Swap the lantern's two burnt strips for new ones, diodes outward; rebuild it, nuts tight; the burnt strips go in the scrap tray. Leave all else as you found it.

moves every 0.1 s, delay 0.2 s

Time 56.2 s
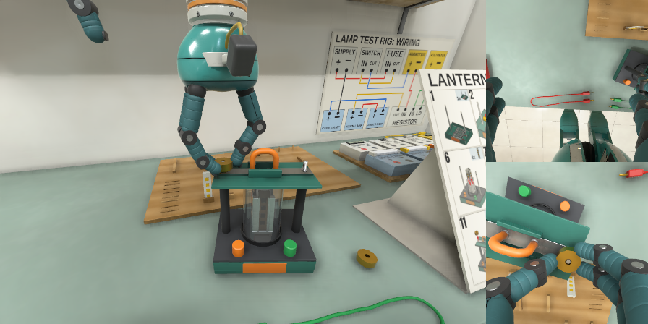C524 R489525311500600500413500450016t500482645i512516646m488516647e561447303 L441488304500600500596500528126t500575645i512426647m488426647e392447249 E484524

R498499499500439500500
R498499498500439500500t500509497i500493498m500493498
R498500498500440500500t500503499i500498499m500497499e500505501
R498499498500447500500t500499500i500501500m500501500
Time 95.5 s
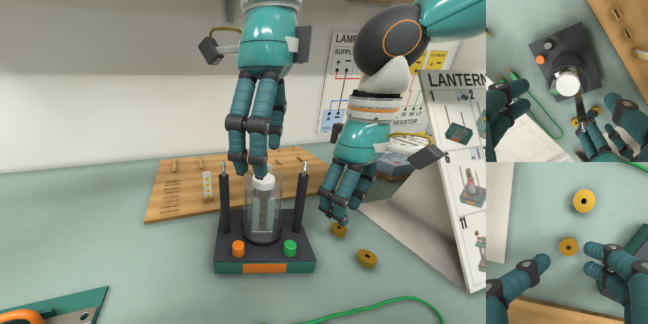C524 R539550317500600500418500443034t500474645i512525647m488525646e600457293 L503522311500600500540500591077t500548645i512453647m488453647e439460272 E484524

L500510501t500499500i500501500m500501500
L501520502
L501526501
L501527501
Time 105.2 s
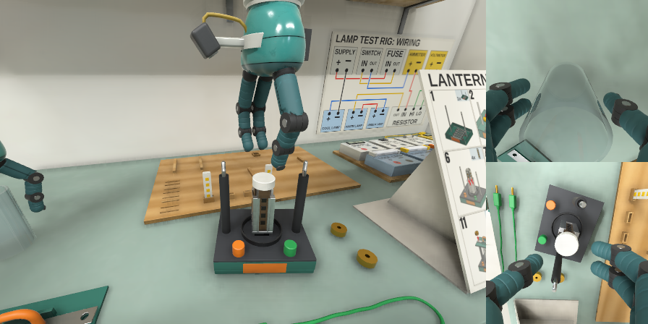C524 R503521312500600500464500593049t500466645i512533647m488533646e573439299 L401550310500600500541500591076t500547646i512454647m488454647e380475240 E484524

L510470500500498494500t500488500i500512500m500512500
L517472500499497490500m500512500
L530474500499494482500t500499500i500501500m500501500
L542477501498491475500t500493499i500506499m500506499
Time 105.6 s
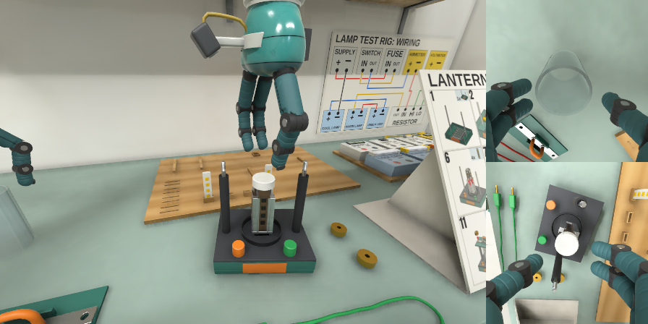C524 R503521312500600500464500593049t500466645i512533647m488533646e573439299 L403536310505600501539497592068t500543646i512458647m488458647e379468238 E484524

L551485501497490470500t500498500i500502500m500502500
L557492501495489466500t500491498i500508499m500508499
L560495501494489464500t500499500i500501500m500501500
L561496501493490465500
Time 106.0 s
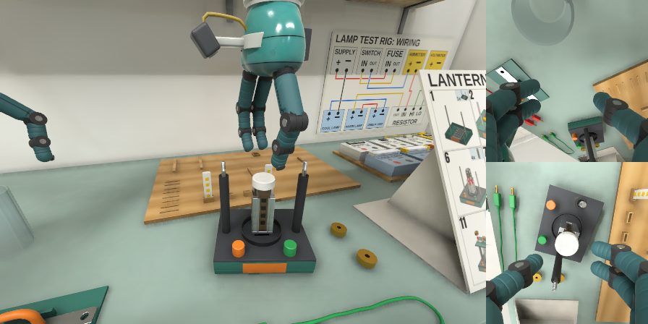C524 R503521312500600500464500593049t500466645i512533647m488533646e573439299 L421527310538593501526489596052t500535645i512466646m488466646e379470238 E484524

L562500501492492467500
L560505501492494469500
L553510501494495476500
L544514501495496483500
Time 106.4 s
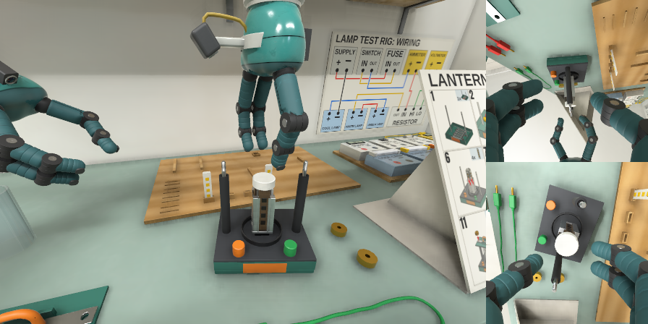C524 R503521312500600500464500593049t500466645i512533647m488533646e573439299 L448524311578563501506491599049t500534645i512467646m488467646e381484239 E484524

L537517500497498488500
L532520500498499492500
L528521500499499496500
L527523500499500498500
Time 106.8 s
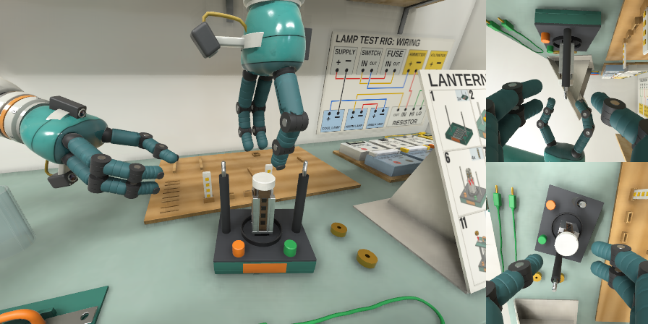C524 R503521312500600500464500593049t500466645i512533647m488533646e573439299 L469529311592538502499499600050t500534645i512467646m488467646e387499241 E484524

L523522500
L519518501
L511511501
hold
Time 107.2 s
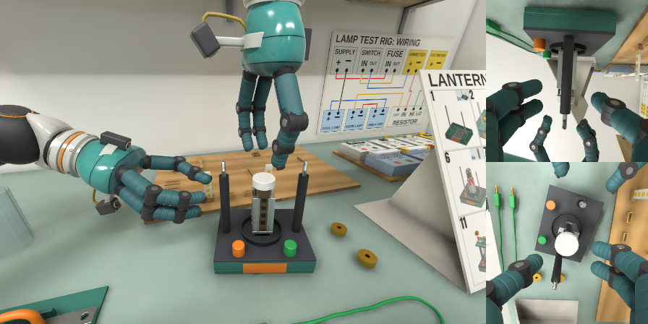C524 R503521312500600500464500593049t500466645i512533647m488533646e573439299 L480538311594534501499500600050t500534645i512467646m488467646e394506244 E484524

hold
hold
L508503499
L516505499
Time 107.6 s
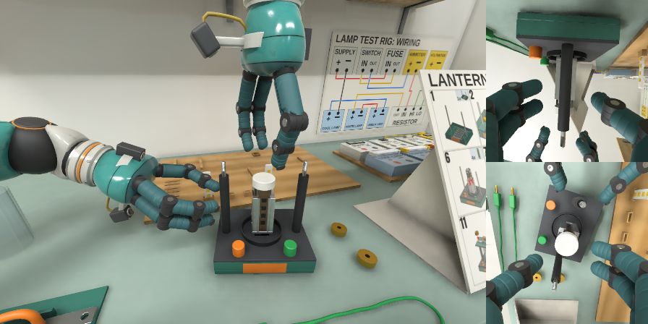C524 R503521312500600500464500593049t500466645i512533647m488533646e573439299 L483541312594534501499500600050t500534645i512467646m488467646e396508245 E484524

L520506499
L520506500
L519507500
L519507500
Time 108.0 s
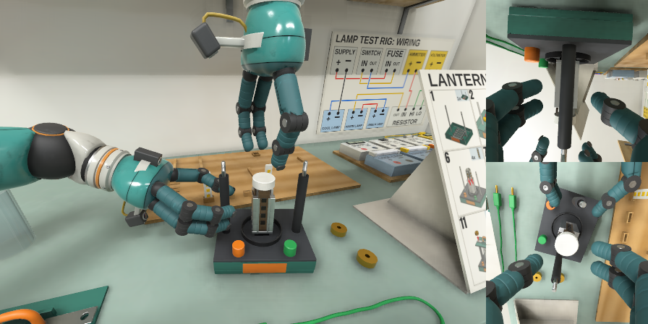C524 R503521312500600500464500593049t500466645i512533647m488533646e573439299 L490543311594534501499500600050t500534645i512467646m488467646e399509246 E484524

L518507500
L516505500
L509503500
hold
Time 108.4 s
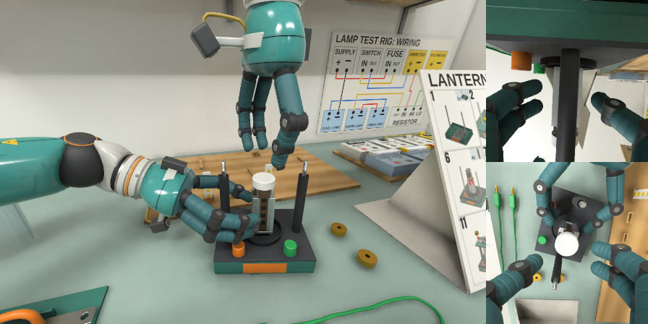C524 R503521312500600500464500593049t500466645i512533647m488533646e573439299 L498546311594534501499500600050t500534645i512467646m488467646e404512248 E484524

hold
Lt500496500i500504500m500504500
L500500500t500495500i500505500
Lm500504500
Lt500495500i500505500m500504500
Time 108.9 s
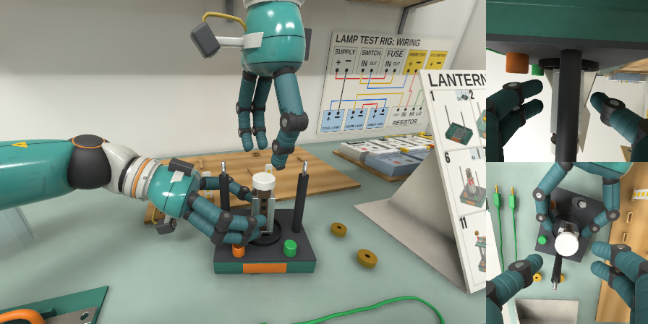C524 R503521312500600500464500593049t500466645i512533647m488533646e573439299 L499547311594534501499500600047t500532645i512468646m488468646e405512249 E484524

Lt500495500i500505500m500504500
Lt500495500m500504500
Lt500495500i500504500m500504500
Lt500495500i500504500m500504500
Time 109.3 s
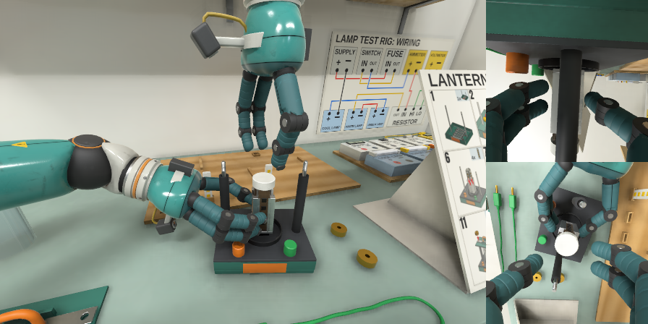C524 R503521312500600500464500593049t500466645i512533647m488533646e573439299 L499547311594534501499500600035t500526645i512474646m488473646e405512249 E484524

Lt500495500i500504500m500504500
Lt500501500i500501500m500504500
Lt500499500m500500501
Lt500489496i500508498m500507498
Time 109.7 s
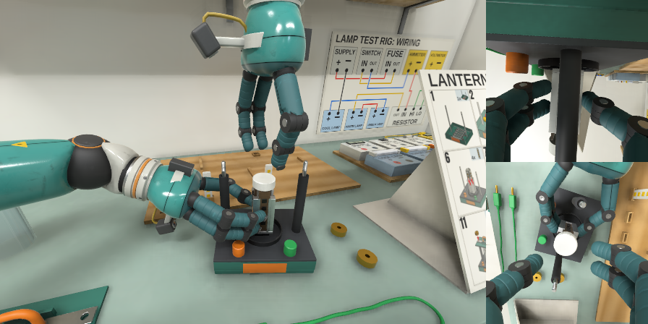C524 R503521312500600500464500593049t500466645i512533647m488533646e573439299 L499547311594534501499500600028t500522646i512477647m488477646e405512249 E484524

Lt500478491i500515495m500513495
Lt500473487i500520492m500520492
Lt500475488m500519493
R500501500t500501500i500499500 Lt500475489i500520493m500519493
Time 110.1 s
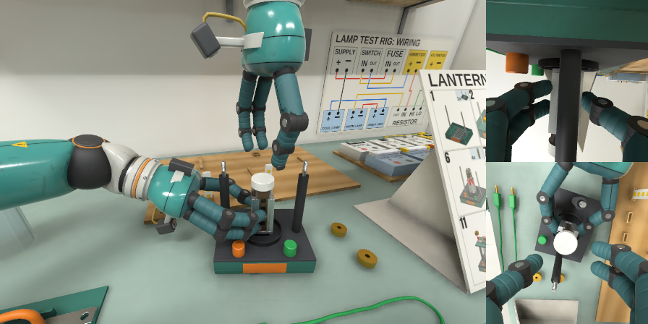C524 R503521312500600500464500593049t500466645i512533647m488533646e573439299 L499547311594534501499500600025t500520645i512478646m488478646e405512249 E484524

R500509498m500499500 Li500521493
R500517496500501500500
R500518497
R500516498
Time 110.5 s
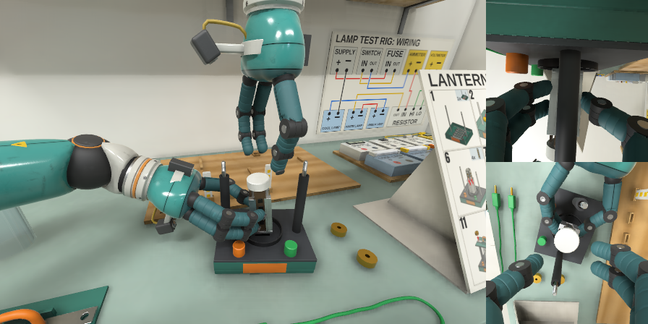C524 R503524311500600500465500594048t500467645i512532647m488532646e573440299 L499547311594535501499500600024t500520644i512478646m488479646e405512249 E484524

R500514499
R500513499
R500508500
hold
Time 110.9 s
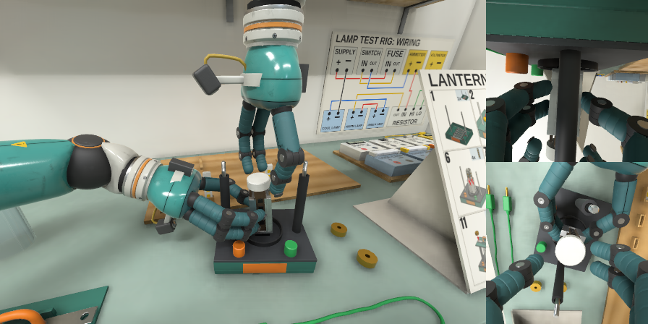C524 R503531310500600500465500594048t500467645i512532647m488532646e572443300 L499547311594535501499500600024t500520644i512478646m488479646e405512249 E484524

hold
R500500500t500504500i500496500m500496500
Rt500505500i500495500m500495500
Rt500505500i500495500
Rt500505500i500495500m500495500
Rt500505500i500495500m500495500
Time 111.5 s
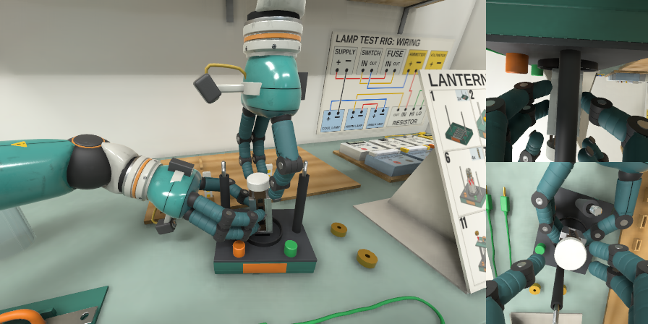C524 R503532310500600500465500594043t500470645i512530647m488529646e572444301 L499547311594535501499500600024t500520644i512478646m488479646e405512249 E484524

Rt500505500i500495500m500495500
Rt500505500i500495500m500495500
Rt500505500i500500499m500495500
Rt500505500i500501500m500495500
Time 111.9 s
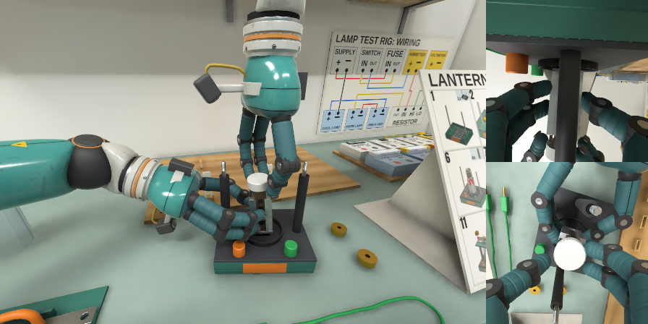C524 R503532310500600500465500594032t500475645i512525647m488524646e572444301 L499547311594535501499500600024t500520644i512478646m488479646e405512249 E484524

Rt500505500m500495500
Rt500505500m500495500
R500498500t500499500m500495500
R500495500t500499500m500495500
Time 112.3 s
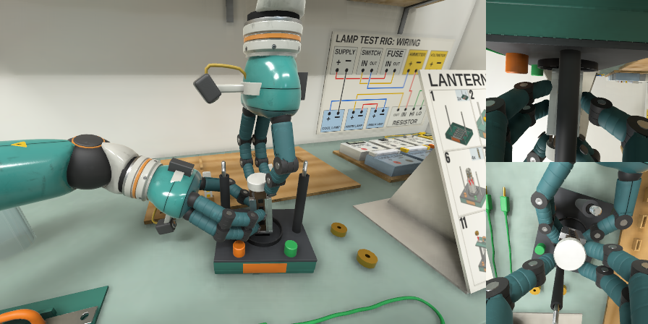C524 R503532310500600500465500594024t500481646i512526647m488518646e572444301 L499547311594535501499500600024t500520644i512478646m488479646e405512249 E484524

R500493500t500513495i500489497m500492497
R499491500t500527487i500479493m500484493
R499485500t500528486i500477492m500483492
R500479499t500515493i500483494m500491496e502487495
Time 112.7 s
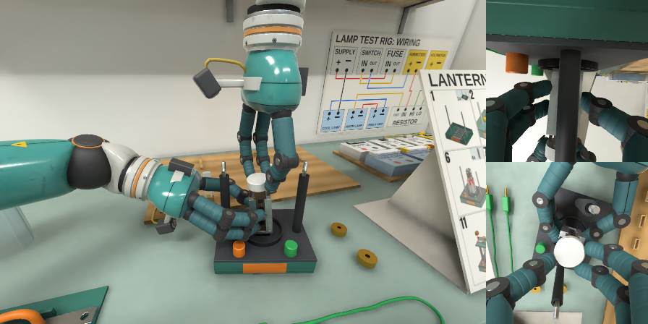C524 R503530310500600500465500594021t500482646i512525647m488514647e572444300 L499547311594535501499500600024t500519644i512478646m488479646e405512249 E484524

R500476499t500508497i500491497m500492497
R500479500t500507498i500494499m500490497
R500487501t500491508i500505505m500503504
Rt500492507i500504504m500502503
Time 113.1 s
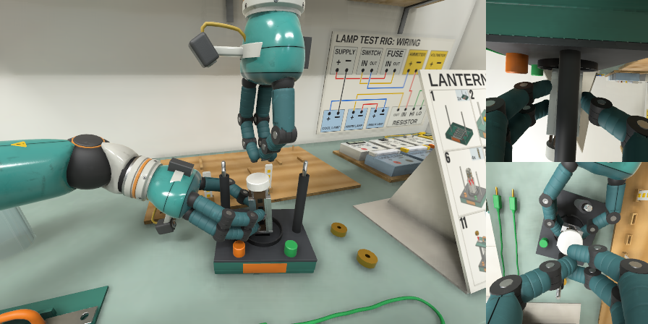C524 R503522310500600500465500594000t500501638i512508642m488505643e573439299 L499547311594535501499500600024t500519644i512478646m488479646e405512249 E484524

Rt500494505i500502503m500500502
Rt500498502i500498501m500498501
Rt500491501i500501501m500506501 Lt500482493i500516495m500514495
Rt500483501i500510500m500515500 Lt500494498i500506499m500505499
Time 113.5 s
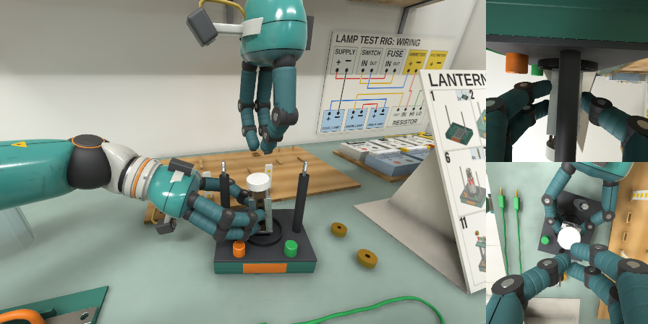C524 R503519310500600500465500594000t500495645i512512646m488506646e573438298 L499547311594535501499500600024t500519644i512478646m488479646e405512249 E484524

R500501500t500476500i500519500m500523500 Lt500501500i500499500m500499500
R501505501500499500500t500479500i500520500m500522500 Lt500502500i500498500m500498500
R501509502t500486500 Lt500502500i500497500m500497500
R501507502 Lt500503500i500496500m500496500
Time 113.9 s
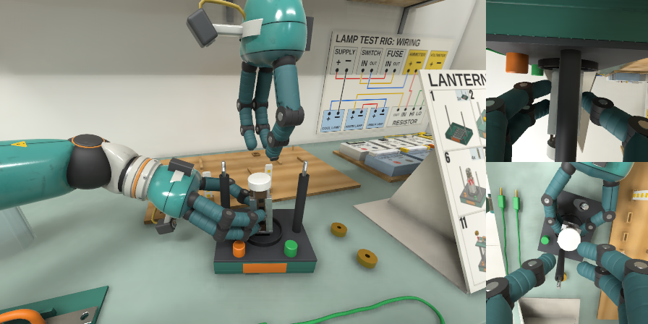C524 R503520310500600500465500594036t500473646i512526647m488525647e573438298 L499547311594534501499500600028t500522645i512476646m488477646e405512249 E484524

L499500500t500506500i500495500m500495500
R500500500 Lt500506500i500497500
Lt500497501i500504500m500504500
Lt500496500i500505500m500505500
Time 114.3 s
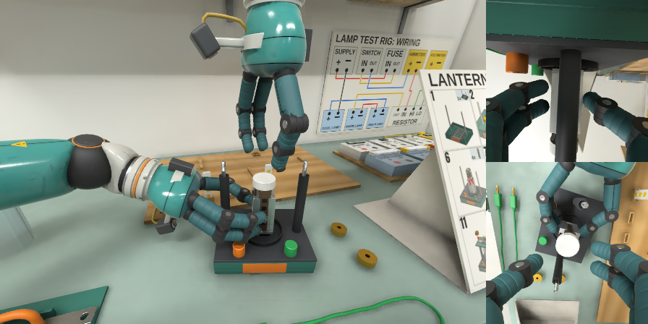C524 R503522311500600500464500593049t500466646i512533647m488533647e573439299 L499547311594534501499500600036t500526645i512472646m488473646e405512249 E484524

Lt500496500
Lt500495500i500504500m500505500
Li500504500m500505500
Lt500501500i500505500m500499500
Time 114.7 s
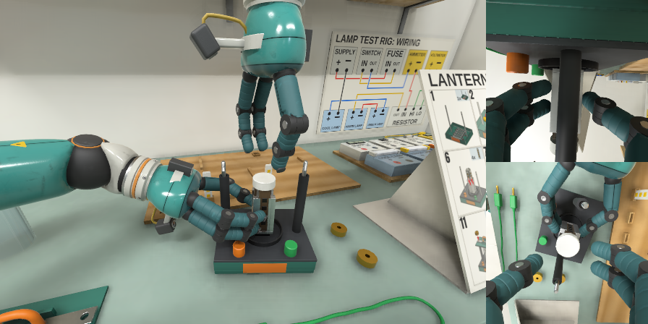C524 R503522311500600500465500593049t500466646i512533647m488533647e573439299 L499547311594534501499500600030t500524645i512476646m488477646e405512249 E484524

Lt500491497i500507498m500507498
Lt500480492i500514495m500515495
Lt500472487i500519492m500521492
Li500519492
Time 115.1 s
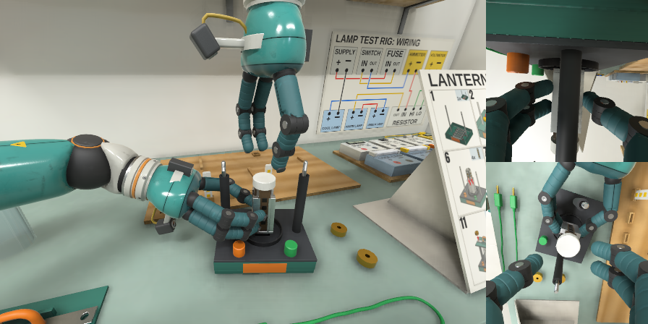C524 R503522311500600500464500593049t500466646i512533647m488533647e573439299 L499547311594534501499500600027t500523645i512479647m488478646e405512249 E484524

Lt500473487i500521492m500521492
Lt500474488
hold
L499500500
hold
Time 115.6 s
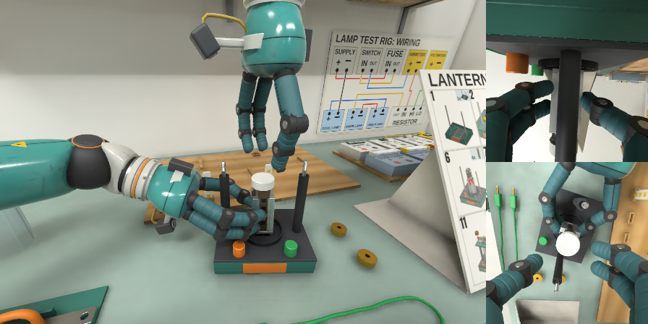C524 R503522311500600500464500593049t500466646i512533647m488533647e573439299 L499547311594534501499500600025t500521645i512479646m488479646e405512249 E484524

hold
hold
R499509499t500501500i500499500m500499500
R499517499
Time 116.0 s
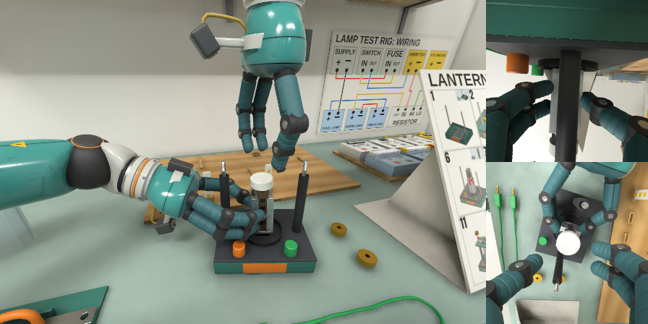C524 R503522311500600500464500593049t500466646i512533647m488533647e573439299 L499547311594534501499500600025t500521645i512479646m488479646e405512249 E484524

R499519499
R499516499 L500500500
R500515500
R501513500
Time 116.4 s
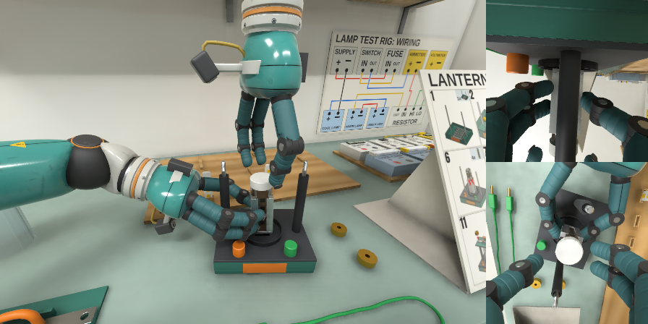C524 R503528311500600500464500593048t500467646i512532647m488532647e572442300 L499547311594534501499500600025t500521645i512479646m488479646e405512249 E484524

R500508500
R500503500
hold
Rt500505500i500495500m500495500
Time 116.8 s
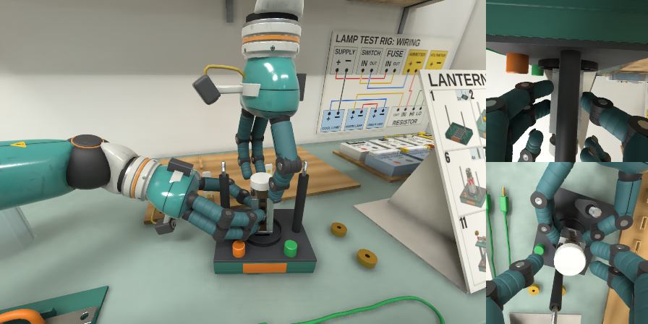C524 R503532310500600500464500593048t500467646i512532647m488532647e571445301 L499547311594534501499500600025t500521645i512479646m488479646e405512249 E484524

hold
Rt500505500i500495500m500495500
Rt500506500i500495500m500495500
Rt500506500i500495500m500495500
Rt500506500i500495500m500495500
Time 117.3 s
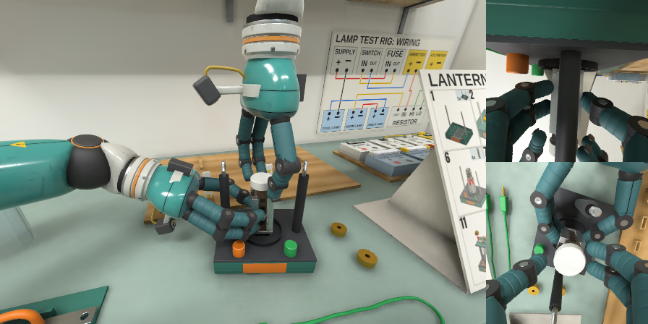C524 R503533311500600500464500593039t500471646i512528647m488528647e571445301 L499547311594534501499500600025t500521645i512479646m488479646e405512249 E484524

Rt500506500i500495500m500495500
Rt500506500i500494500m500495500
Rt500506500i500499500m500495500
Rt500501500m500498500
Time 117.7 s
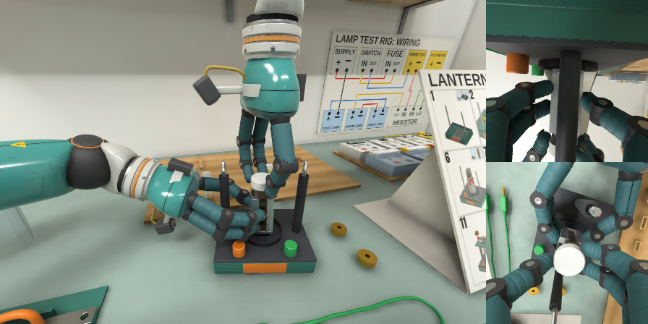C524 R503532311500600500464500593027t500478646i512523647m488522647e571445301 L499547311594534501499500600025t500521645i512479646m488479646e405512249 E484524

Rt500514494i500488496m500489496
Rt500526486i500477491m500479491
Rt500527486i500477491m500479491
Ri500477491
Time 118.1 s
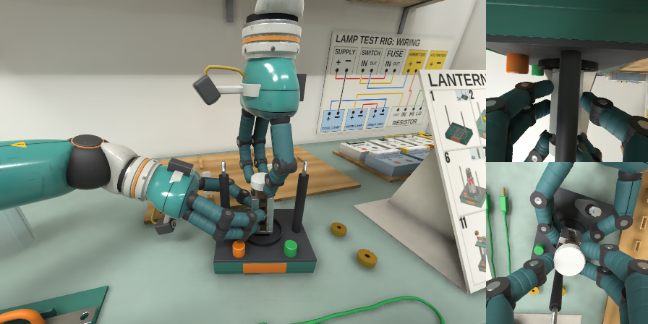C524 R503533311500600500465500593022t500481646i512521647m488519647e571445301 L499547311594534501499500600025t500521645i512479646m488479646e405512249 E484524

Rt500525488
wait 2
R500498500
R500497500e498495498 L500501500
R500496500
R500496500t500528485i500475490m500477490
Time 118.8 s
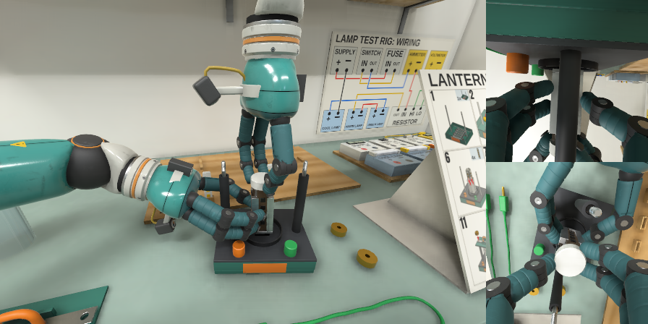C524 R503533311500600500464500593020t500483645i512521647m488519646e571445301 L499547311594534501499500600025t500521645i512479646m488479646e405512249 E484524

R500496500t500531483i500472488m500474489 L499503499500500500500
R500496500t500526487i500476491m500478491 L500501500
R500496500t500524488i500478491m500480492
R500497500
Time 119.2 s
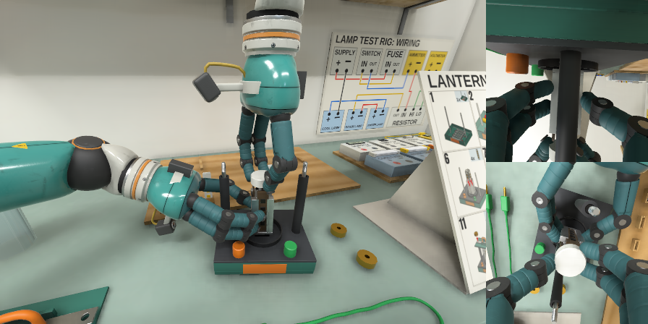C524 R503531311500600500464500593020t500483645i512521646m488519646e571444300 L499547311594534501499500600025t500521645i512479646m488479646e405512248 E484524

R500497500
R500497500
R500496500
R500496500
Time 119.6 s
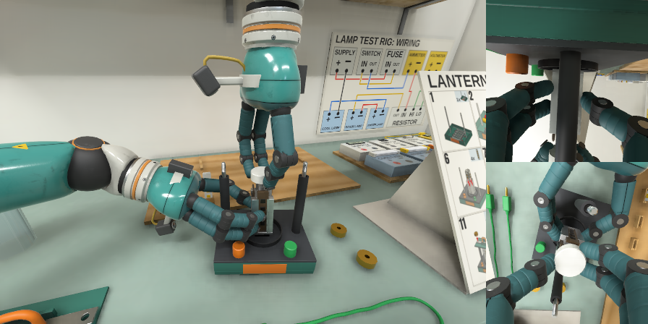C524 R503530311500600500464500593020t500483645i512521646m488519646e571443300 L499547311594534501499500600025t500521645i512479646m488479646e405513249 E484524

hold
hold
hold
R500488501t500520491i500482494m500483494
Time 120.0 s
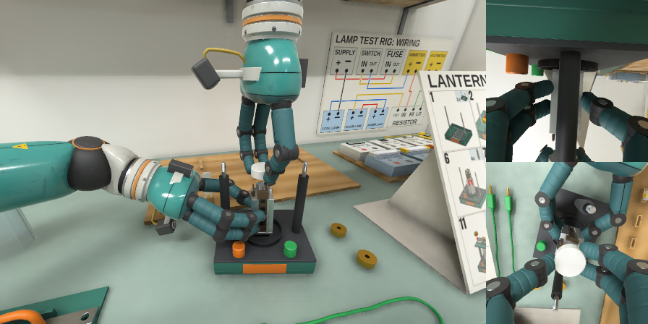C524 R503529311500600500464500593020t500483645i512521646m488519646e572443300 L499547311594534501499500600025t500521645i512479646m488479646e405513249 E484524

R502477504t500517493i500485495m500486495
R507478515501498500500t500514495i500487496m500488496
R513489527500496500500t500513496m500489497
R518506539500493500500t500512496i500488496m500490497
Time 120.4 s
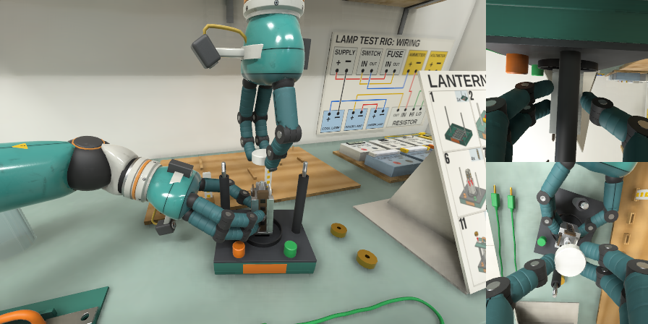C524 R504522312500600500464500593020t500482645i512521647m488519646e573441299 L499547311594534501499500600025t500521645i512479646m488479646e405512249 E484524

R522519547500492500500t500511496i500489497m500491497
R525526551500492499500i500490497m500492497e502520506
R525526553500491499500t500510496e498521507
R524525553501491500500t500512496e495524507
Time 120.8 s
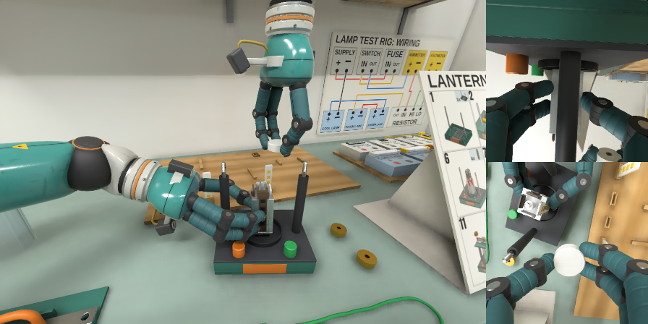C524 R512526329500600500455500589021t500481646i512521647m488519646e577445300 L499547311594534501499500600025t500521645i512479646m488479646e405512248 E484524

R523526551501492500500t500513495i500489496m500491497e492527507
R520527544501493500500t500514495i500488496m500490497e489526507
R517532535501494500500
R511529524501495500500
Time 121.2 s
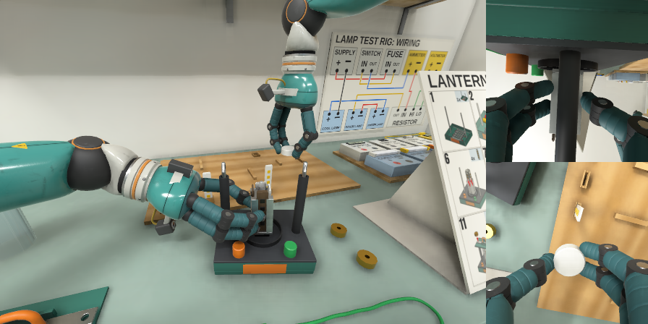C524 R522537352500600499444501583021t500481646i512521647m488519646e575455303 L499547311594534501499500600025t500521645i512479646m488479646e405512248 E484524

R506523514t500513495
R502522507501499500500
R501523504
R500523502
